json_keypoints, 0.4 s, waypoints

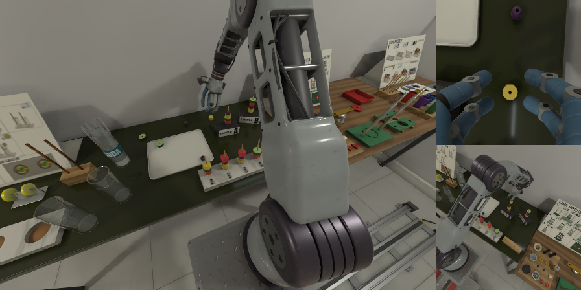R 931 -28 84, -3 34 -94, 100 8 -1, 37, tips 18 -27 147, 18 27 147, -18 26 146, -18 -26 147. Base. Head -21 48. Camera 306 162 519, 62 -24 -75, -36 -93 0
{"arm": {"points": [934.7, -68.7, 197.2, 902.3, -29.8, 84.7, 959.4, -25.4, 84.3], "thumb": [18.4, -26.7, 146.6], "index": [18.4, 26.6, 146.8], "middle": [-18.4, 26.4, 146.5], "ring": [-18.4, -26.5, 146.6]}, "base": [0.0, 0.0, 0.000], "head": [-0.369, 0.844]}

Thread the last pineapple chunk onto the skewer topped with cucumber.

{"arm": {"points": [934.5, -66.2, 133.9, 903.5, -26.7, 21.1, 960.7, -23.3, 21.2], "thumb": [18.4, -26.8, 146.6], "index": [18.4, 26.7, 146.7], "middle": [-18.4, 26.1, 146.0], "ring": [-18.4, -26.1, 146.7]}, "base": [0.1, 0.0, 0.000]}
